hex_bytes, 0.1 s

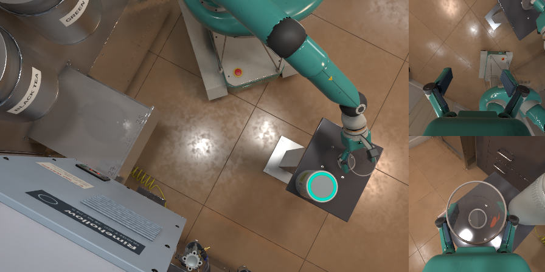R 467 1175 1, 29 64 -71, -93 0 -38, 76. L 622 967 245, 0 100 0, -96 0 -29, 96. Camera 1228, -1 100 8, 100 1 0

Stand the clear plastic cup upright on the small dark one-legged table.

7FB80180880280C7FC00F800800800800800800000
